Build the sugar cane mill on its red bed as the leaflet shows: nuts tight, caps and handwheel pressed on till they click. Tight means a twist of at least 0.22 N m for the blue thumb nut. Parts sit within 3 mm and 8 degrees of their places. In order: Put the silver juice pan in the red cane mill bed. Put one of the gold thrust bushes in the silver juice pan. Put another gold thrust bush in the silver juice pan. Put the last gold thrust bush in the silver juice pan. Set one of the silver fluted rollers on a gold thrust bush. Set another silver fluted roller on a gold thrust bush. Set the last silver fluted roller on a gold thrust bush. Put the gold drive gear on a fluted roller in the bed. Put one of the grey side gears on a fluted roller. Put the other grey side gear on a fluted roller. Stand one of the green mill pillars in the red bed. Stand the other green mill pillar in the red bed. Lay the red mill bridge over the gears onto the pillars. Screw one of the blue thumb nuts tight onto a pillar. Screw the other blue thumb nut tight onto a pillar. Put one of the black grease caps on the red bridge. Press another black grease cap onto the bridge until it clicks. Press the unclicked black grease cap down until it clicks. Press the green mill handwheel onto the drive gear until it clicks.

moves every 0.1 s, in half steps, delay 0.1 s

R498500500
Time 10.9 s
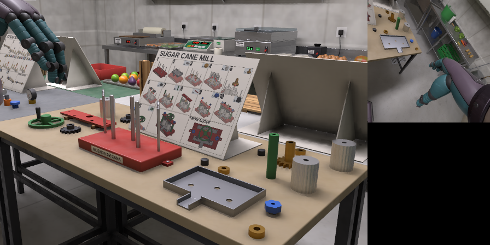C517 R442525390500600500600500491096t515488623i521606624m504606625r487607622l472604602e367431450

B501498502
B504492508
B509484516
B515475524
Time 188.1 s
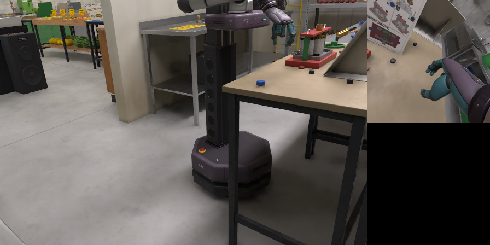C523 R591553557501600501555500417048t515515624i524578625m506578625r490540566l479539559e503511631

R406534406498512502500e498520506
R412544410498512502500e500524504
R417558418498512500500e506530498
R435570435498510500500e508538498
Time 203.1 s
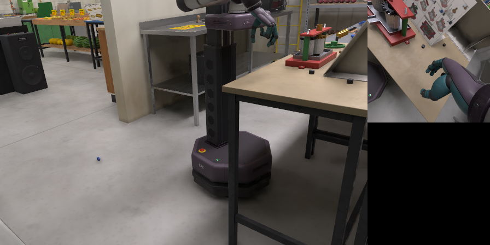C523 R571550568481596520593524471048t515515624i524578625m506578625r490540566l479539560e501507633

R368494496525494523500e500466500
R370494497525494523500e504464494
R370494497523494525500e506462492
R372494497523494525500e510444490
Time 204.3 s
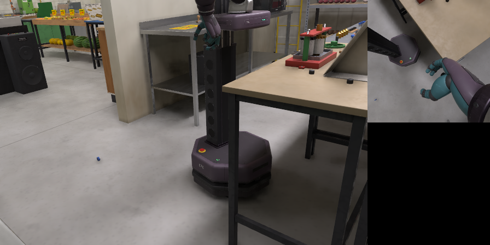C523 R514548567450572547580560493048t515515624i524578625m506578625r490540566l479539560e508484628

hold
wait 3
R500500502
hold
R502502504
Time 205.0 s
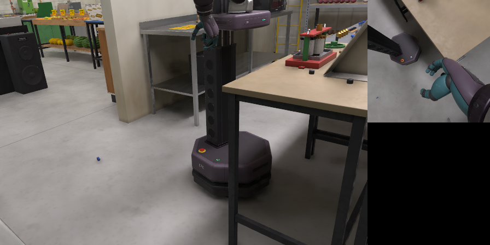C523 R514548567449572547579561493048t515515624i524578625m506578625r490540566l479539560e508484628

R502500504
hold
R500498502
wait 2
Rt500497501i499504501m500496498
Rt500489501i497513501m499480488
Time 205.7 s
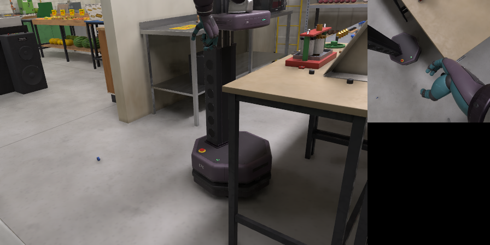C523 R514548567449572547579561493049t515514625i524579626m506577625r490540566l479539560e508484628

Rt500480500i495521500m499467468
Rt500477498i494521498m500473459
Ri494514497m501486467
Rm501499483
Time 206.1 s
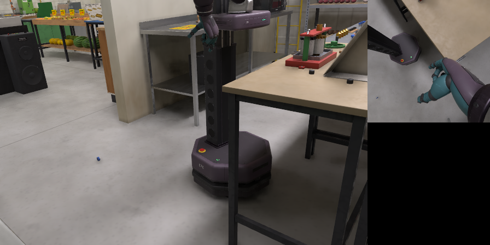C523 R514548567449572547579561493069t515490624i517604624m506544583r490540566l479539560e508484628

Rm501499491
Rt500499500
Rm500499497
R500498504500502502500
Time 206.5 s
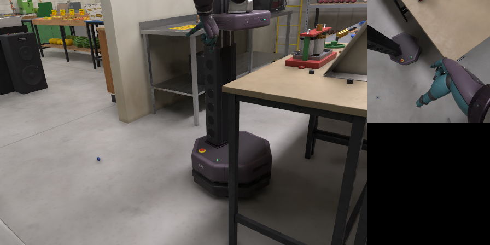C523 R514548567449572547579561493071t515488623i515605624m506543574r490540566l479539560e508484628

R498498504500504504500
R496496506498510510500
R492494508497518516500
R488492511495526522500
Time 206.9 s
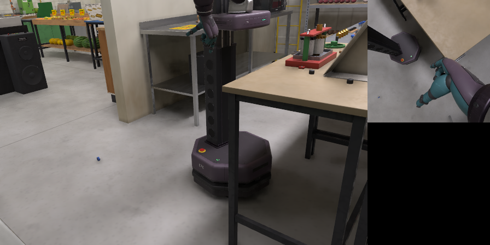C523 R513548567448570549576564489071t515488623i515605624m506544574r490540566l479539560e508483629

R483492515495534528500
R481490517493540534500
R477492519490546538500
R475492523488550542500
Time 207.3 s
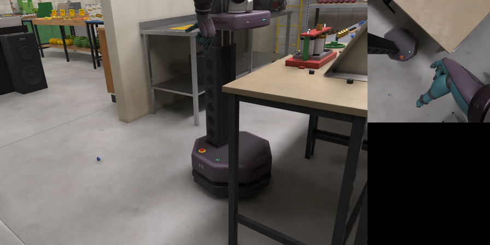C523 R510546570448562559559576472071t515488623i515605624m506544574r490540566l479539560e507478631

R471492525484556545500
R467492529480560547500
R465494531476564549500
R463496532472566549500
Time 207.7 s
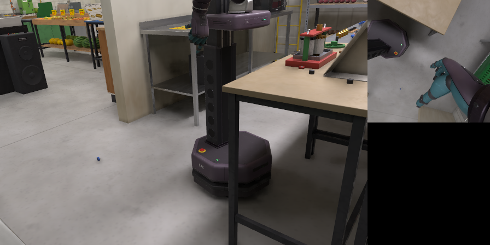C523 R505545575454555569523583449071t515488623i515605624m506544574r490540566l479539560e508469636

R459496534470568549500
R456498538466568547500
R454498540462568546500
R452500542460568544500
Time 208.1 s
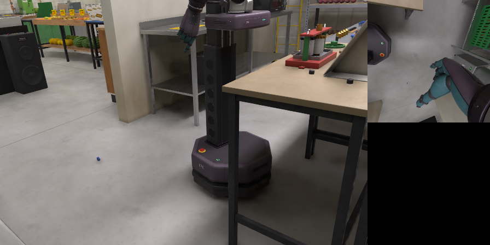C523 R498545581467558575477572434071t515488623i515605624m506544574r490540566l479539560e509460642

R452500544458566542500
R452500544458564540500
R454498546456560536500e521450535
R456498546457558532500e525450533
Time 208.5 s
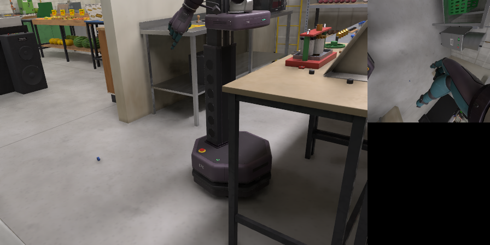C523 R490545588480569569438545436071t515488623i515605624m506544574r490540566l479539560e511452648

R458496546459554530500
R462496544461548526500
R466496543463544524500
R470496543465540521500
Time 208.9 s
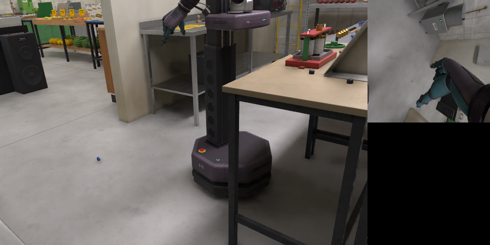C523 R483546595486581556415520451071t515488623i515605624m506544574r490540566l479539560e515445653

R474496539469534519500e519472521
R477496535473530515500e519474517
R483496527480524511500
R487496521484518509500
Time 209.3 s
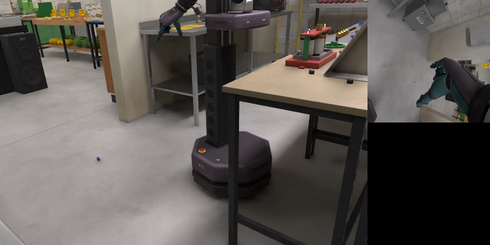C523 R479545600488589545406504466071t515488623i515605624m506544574r490540566l479539560e518440657

R493498516488512505500
R496498510
hold
hold
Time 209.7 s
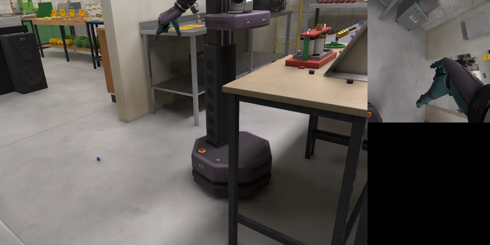C523 R478545602488591540404500471071t515488623i515605624m506544574r490540566l479539560e519439658

hold
hold
B499497497
B496491490
B492484481
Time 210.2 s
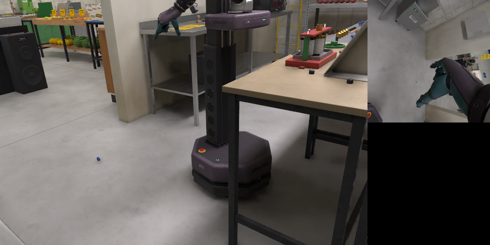C523 R476545602488591541404500472071t515488623i515605624m506544574r490540566l479539560e517439658

R498500502500502500500 B488477473
B485470466
B481464459
B478459451
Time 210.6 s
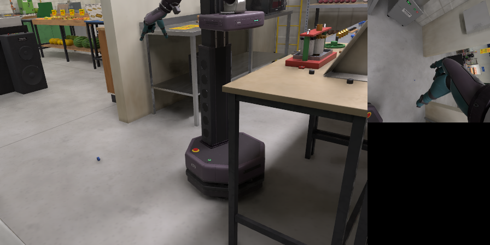C523 R455545609492591542402500481071t515488623i515605624m506544574r490540566l479539560e501439661

B475454445
B472449439
B469444434
B467441429
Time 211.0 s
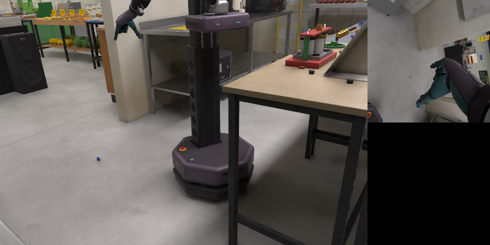C523 R419545626499591542400500498071t515488623i515605624m506544574r490540566l479539560e473439669

B466438426
B464436423
B463434421
B462434420
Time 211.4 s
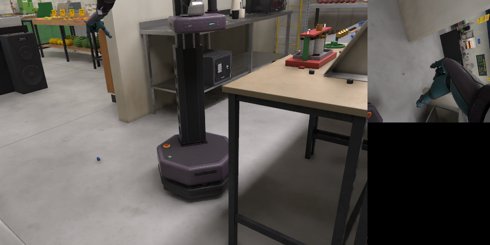C523 R377545657509591542402500520071t515488623i515605624m506544574r490540566l479539560e440439687

B462434420
B462434421
B463435422
B465437425
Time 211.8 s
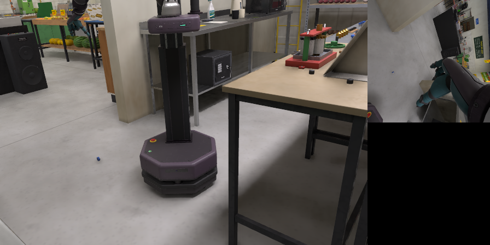C523 R342545698518591539409500541071t515488623i515605624m506544574r490540566l479539560e410439713

B467440428
B469443432
B471447437
B473451442
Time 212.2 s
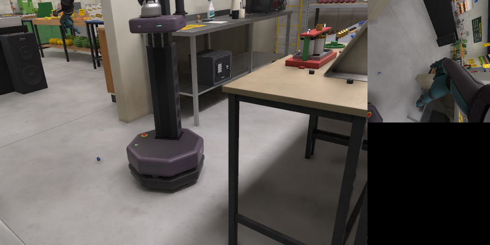C523 R320545739525591534419500558071t515488623i515605624m506544574r490540566l479539560e390439741

B476456448
B480462455
B484468463
B487474470
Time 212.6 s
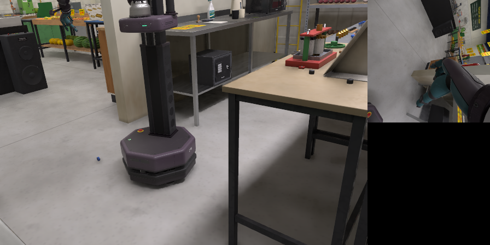C523 R310545769529591530427500569071t515488623i515605624m506544574r490540566l479539560e379439761

B491481477
B494488486
B498495494
hold
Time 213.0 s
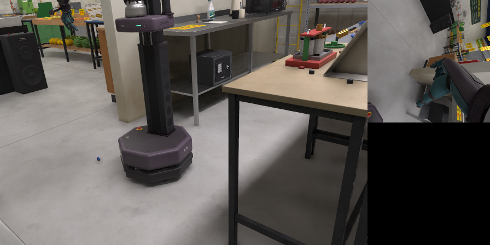C523 R307545780531591529431500572071t515488623i515605624m506544574r490540566l479539560e376439769

hold
hold
hold
hold
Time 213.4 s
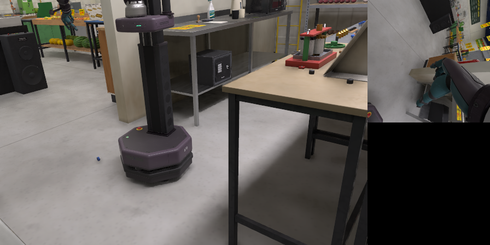C523 R307545779531591529430500572071t515488623i515605624m506544574r490540566l479539560e376439769

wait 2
R502500500
R502504500
R502512500e500514500
R502520498e500524500
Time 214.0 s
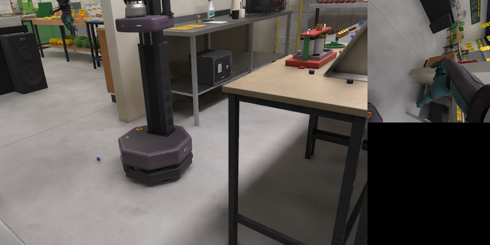C523 R307546779531591529431500572071t515488623i515605624m506544574r490540566l479539560e376440769

R502530498e502534500
R502536498e502538500
R502544500e500546500
R502552500e498552500
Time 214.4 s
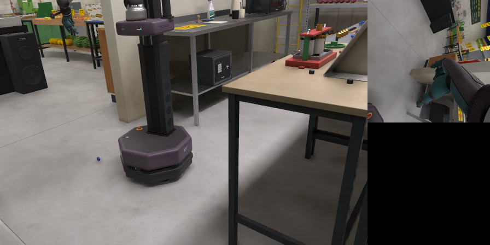C523 R307552779531591529430500572071t515488623i515605624m506544574r490540566l479539560e376446769

R502560500e496556500
R502564500e494558500
R502560498e496558500
R502558498e498556500
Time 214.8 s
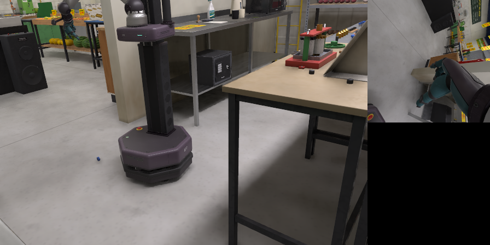C523 R307563779531591529431500572071t515488623i515605624m506544574r490540566l479539560e375456769

R502554498e500554500
R502552500e500554500
R502552500e500554500
R502552500e500554500
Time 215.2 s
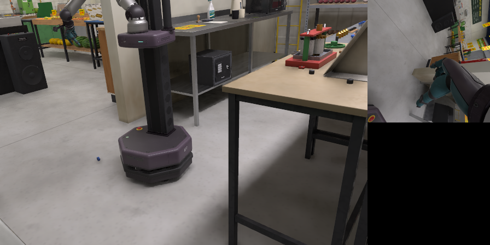C523 R307572779531591529430500572071t515488623i515605624m506544574r490540566l479539560e375465769

R502550500e500552500
R502548500e500550500
R502548500e500550500
R502548500e500550500
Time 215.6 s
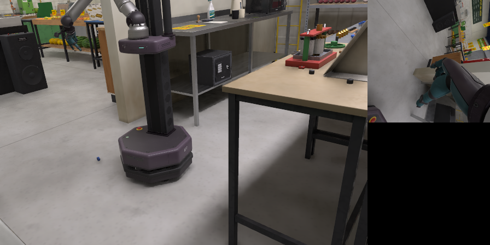C523 R307581779531591529430500572071t515488623i515605624m506544574r490540566l479539560e375473769

R500548498e500550500
R500548498e500550500
R500548498e500550500
R502550500e500550500
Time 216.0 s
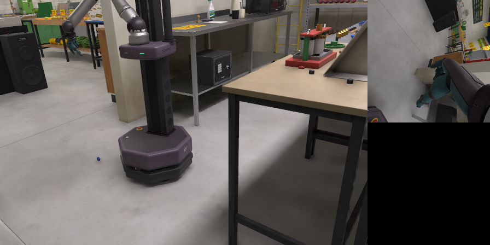C523 R307589779531591529430500572071t515488623i515605624m506544574r490540566l479539560e375482769

R502550500e500550500
R502550500e500550500
R502550498e500550500
R502546500e502550500
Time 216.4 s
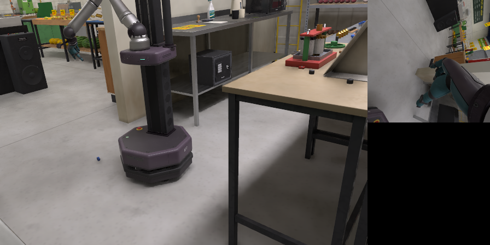C523 R307598779531591529430500572071t515488623i515605624m506544574r490540566l479539560e375491769

R502550500e500552500
R502550500e502552500
R502554500e500554500
R502552498e500554500
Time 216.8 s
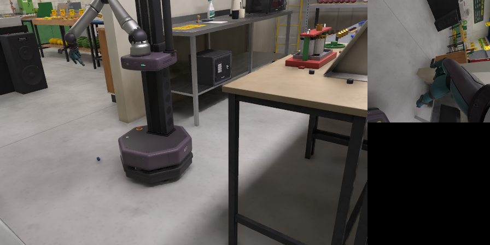C523 R307606779531591529430500572071t515488623i515605624m506544574r490540566l479539560e375499769

R502550498e502552500
R502550498e500552500
R502548500e500550500
R500550500e498550500
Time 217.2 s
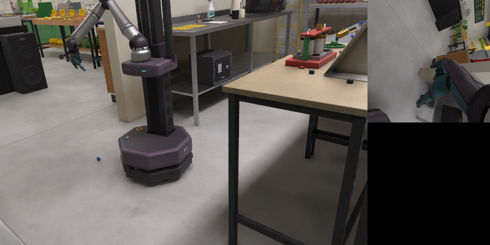C523 R307615779531591529430500572071t515488623i515605624m506544574r490540566l479539560e375508769

R500548500e500550500
R500548500e500552500
R502550500e500552500
R502550500e500552500
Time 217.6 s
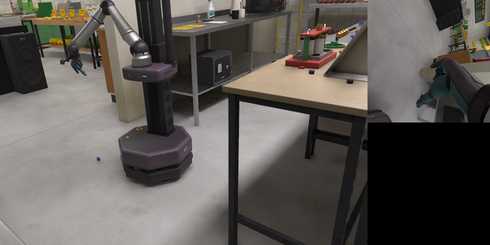C523 R307624779531591529431500572071t515488623i515605624m506544574r490540566l479539560e375517769

R502552500e500552500
R502550498e500552498
R502550498e500552498
R502550498e500552500
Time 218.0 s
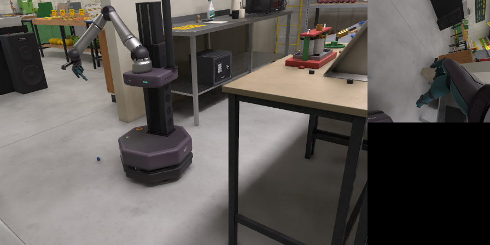C523 R307632779531591529430500572071t515488623i515605624m506544574r490540566l479539560e375525769

R502550500e500552500
R500548500e502552500
R500544500e506550498
R500536500e506544498
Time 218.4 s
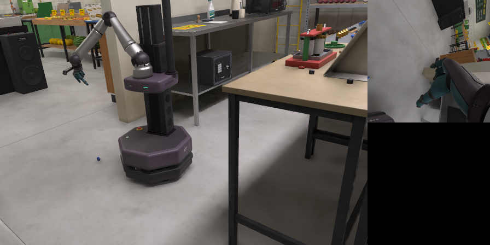C523 R307641779531591529430500572071t515488623i515605624m506544574r490540566l479539560e375534769

R502528500e504534500
R502520500e502522500
Re500514500
hold
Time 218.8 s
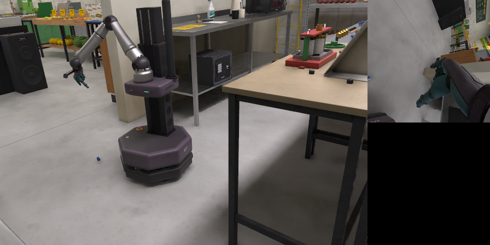C523 R307645779531591529430500572071t515488623i515605624m506544574r490540566l479539560e376539769

hold
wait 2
R500504500
R502512500e498512500
R502522500e500522500
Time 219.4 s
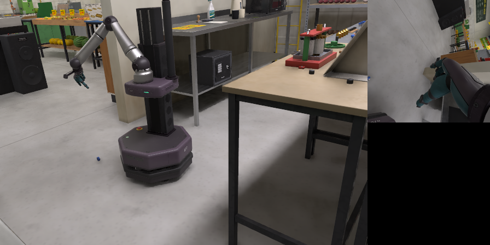C523 R307646779531591529431500572071t515488623i515605624m506544574r490540566l479539560e376540769

R502532498e500534500
R500538498e500542500
R500548500e500548500
R500556500e498554500
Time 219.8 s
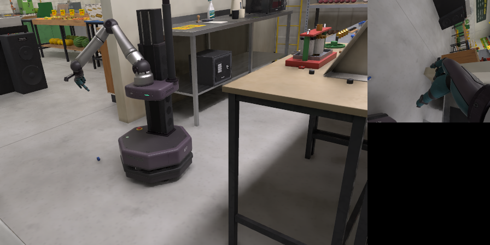C523 R307652779531591529431500572071t515488623i515605624m506544574r490540566l479539560e376546769

R502564500e494560502
R502564500e494558502
R502558500e496556500
R500552500e500552500
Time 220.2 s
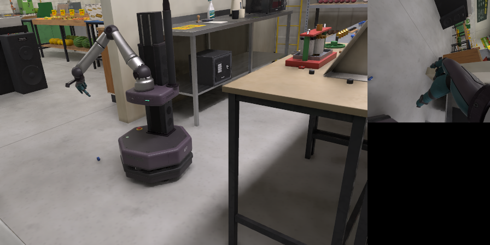C523 R307663779531591529431500572071t515488623i515605624m506544574r490540566l479539560e375556769

R500550498e500552500
R500548500e500552500
R502552500e500552500
R502550500e502552500
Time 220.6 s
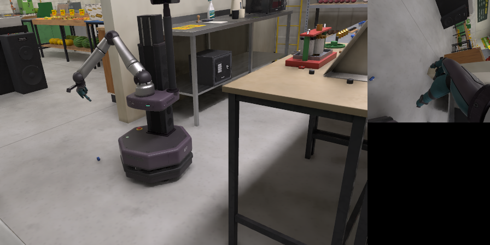C523 R307672779531591529430500572071t515488623i515605624m506544574r490540566l479539560e375565769

R502552500e500554500
R500550500e500552500
R500550500e500552500
R500552500e498552500
